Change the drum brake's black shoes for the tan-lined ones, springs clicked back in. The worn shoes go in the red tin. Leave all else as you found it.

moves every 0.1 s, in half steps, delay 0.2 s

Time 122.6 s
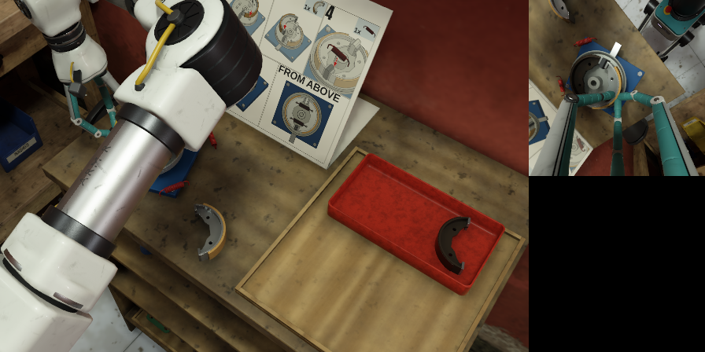C554 R433699421522597494408522531003t500490699i504505699m496505699e482604365

hold
R499498498t500506498i494495497m506495497
Rt500499500i500499500m500499500
Ri501500500m499500500
Rt500498500i501501500m499501500
Rt500498500i502501500m498501500
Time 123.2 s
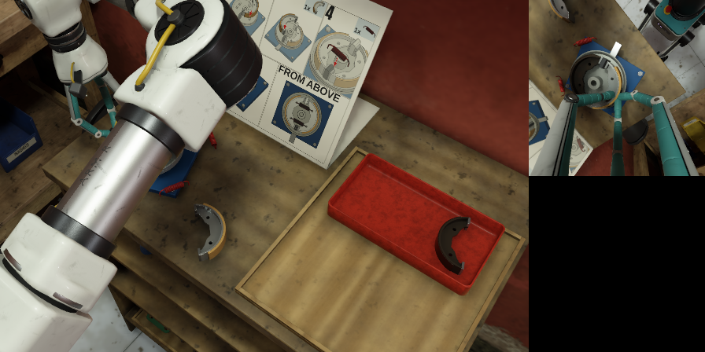C554 R433699421522597494408522531004t500489699i505506699m495506699e482604365

Rt500497500i502501500m498501500
Rt500492500i510504500m489504500
Rt500494500i510503500
Rt500497500m492502500
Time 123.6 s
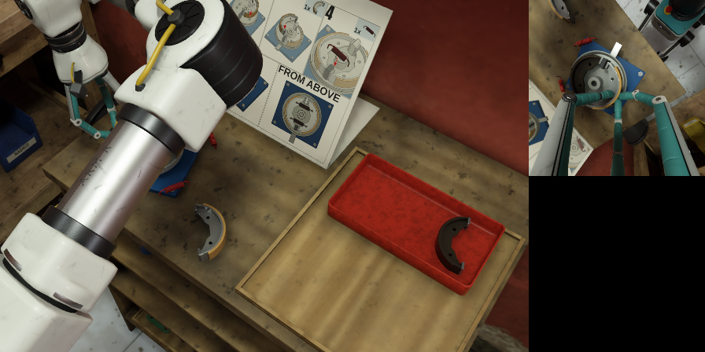C554 R433699421522597494408523531011t500486699i507507699m493507699e482604365

R497496499
R497478499
R499456498498498501500
R504442495497478504500
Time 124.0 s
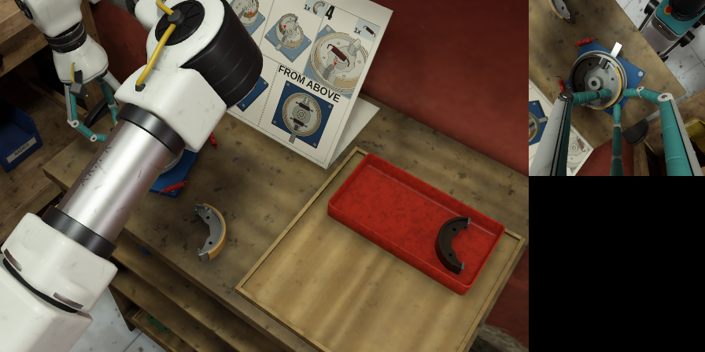C554 R433699421522597494408523531026t500481699i517510699m483510700e482604365

R514442492493452508500
R521456488491426512500
R527470487489412513500
R527484487491404512500
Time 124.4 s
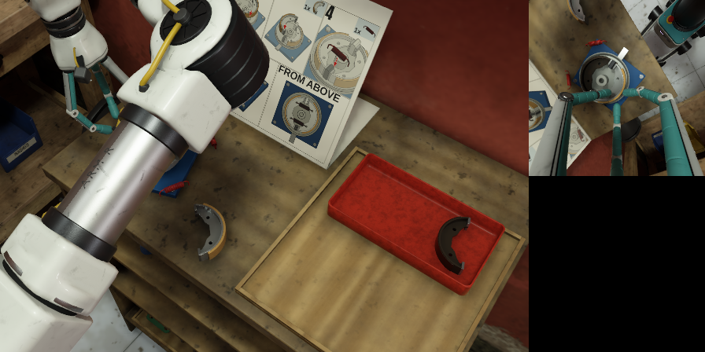C554 R434690420520598495403520515026t500481699i517510699m483510700e484602363

R527492487492402514500
R527496487493400513500
R527498487496400514500
R527498487498400513500i500499500e544526464
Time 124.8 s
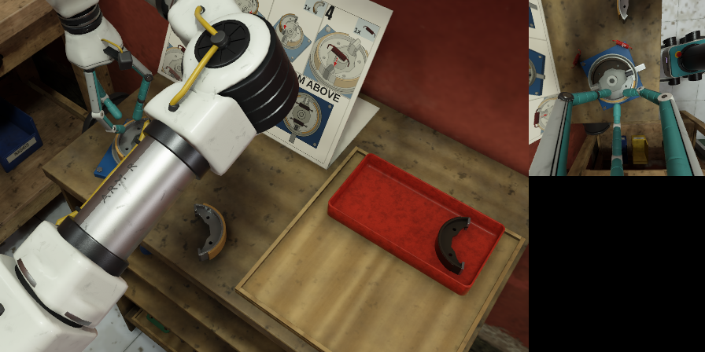C554 R439688418513599499408512462026t500481699i517510699m483510700e492604357

R527498487500402512500e543526463
R528498485501402511500e542526461
R528500485501400511500e541528462
R529500486503400510500
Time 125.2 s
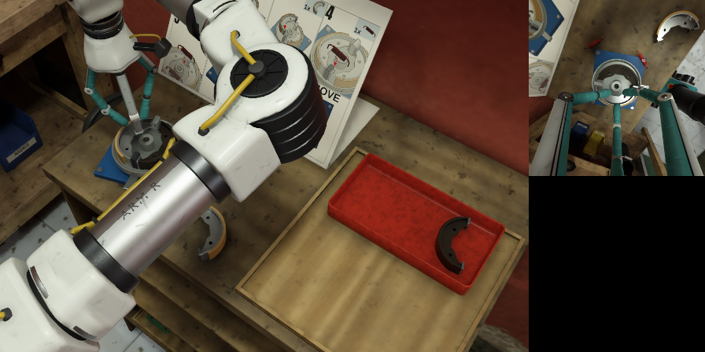C554 R443688417505600503443506418026t500481699i517510699m483510700e499608351

R527498487505400509500
R527498487508400510500
R527496487509400509500
R527498487509400509500
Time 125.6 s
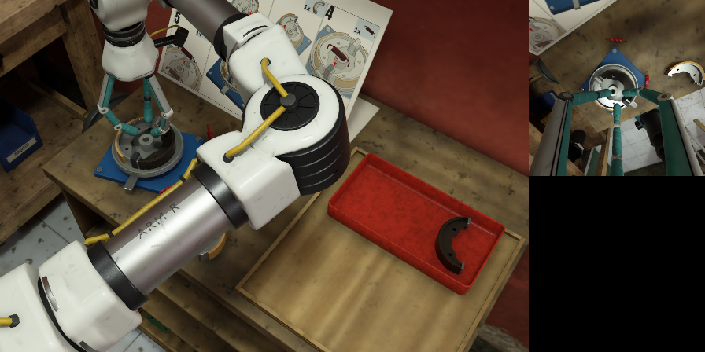C554 R448688414497600506497506400026t500481699i517509699m483510700e506613345

R527498487511402508500
R526500486513402507500e530528456
R529500486516402507500e530528454
R527504487517406506500e528528455
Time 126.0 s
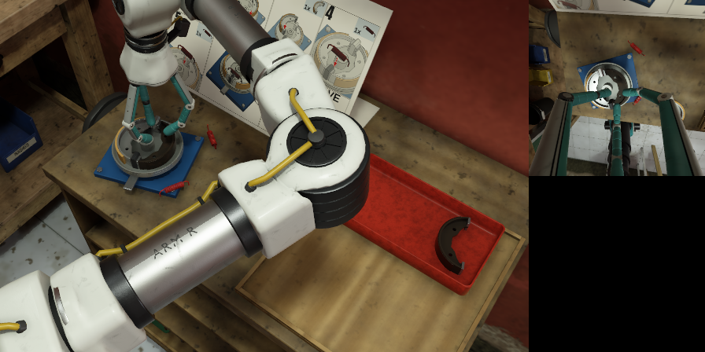C554 R453688412488599507551512415026t500481699i517509699m483510700e511618338

R524510489516414505500
R518520492514434504500
R511528494508456502500
R503524496505476502500
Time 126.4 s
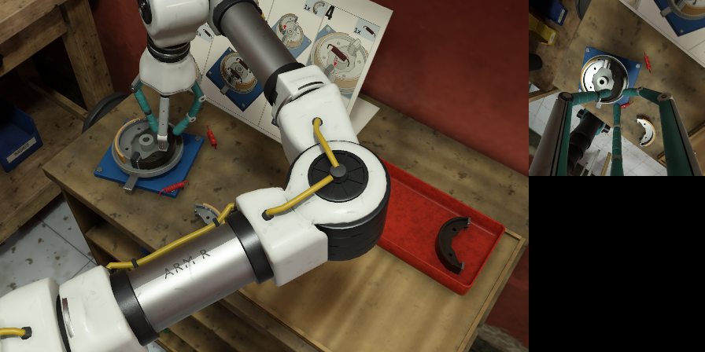C554 R457689410480598508586521453026t500481699i517509699m483510700e516622331

R499514498
hold
hold
hold
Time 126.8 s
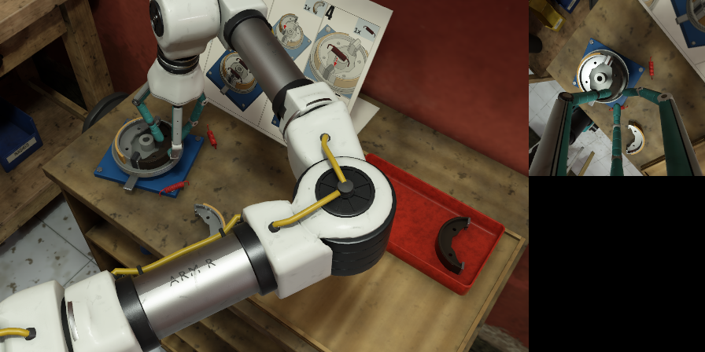C554 R458693410478597508592523467026t500481699i517509699m483510700e517626329

R499512507499498498500
R500522512497496499500
R500532512497494499500
R499532507
R498522501
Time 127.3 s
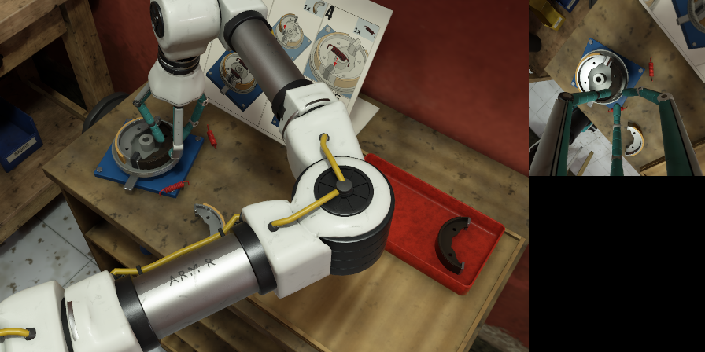C554 R458695411478597507592523468026t500481699i517509699m483510700e517627330

hold
hold
hold
hold
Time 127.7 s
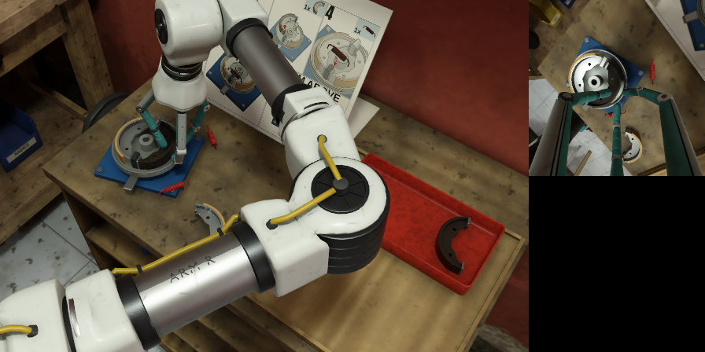C554 R459699412478597506593523470026t500481699i517509699m483510700e516629331

Rt500505500i497498500m504497500
R497500499
Rt500505500i497498500m504497500
Rt500505500i496498500m504498500
Rt500505500m504498500
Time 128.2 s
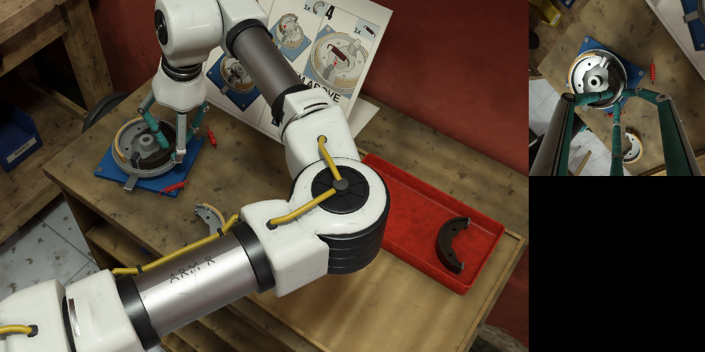C554 R459699412478597506593523470018t500485699i514508699m487507699e516629331

Rt500505500i497498501m504498500
Rt500506500i496498501m501500500
Rt500506500i496498500
Rt500507499i500500499
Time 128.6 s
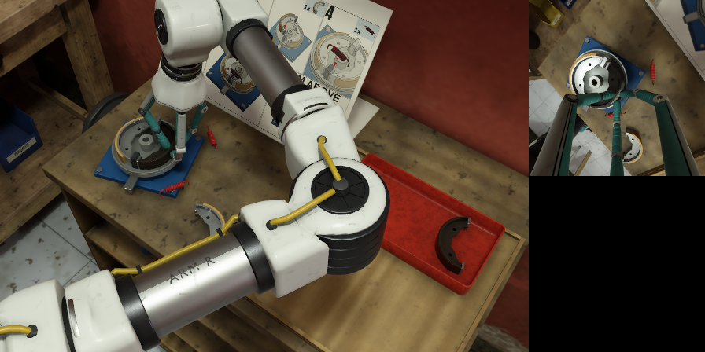C554 R459699412478597506593523470012t500488700i511506700m490506700e516629331

Rt500505498i495496498m506496498
Rt500508496i489492495m511492495
Rt500512495i484489493m516489493
Ri487490494m512491495
Ri492491496m508491496
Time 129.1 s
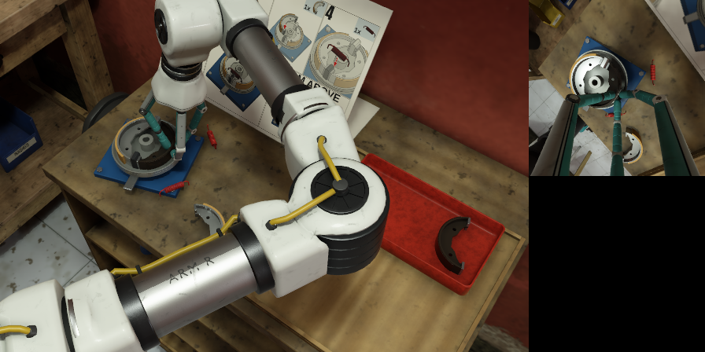C554 R459699412478597506593523470007t500490700i508506699m493506699e516629331

hold
Ri493490496m507491496
R497498499
R497478499i493489496m506490496
R499454498
R517430493501504497500
R542424486501508497500t500513495i494489496m505490497
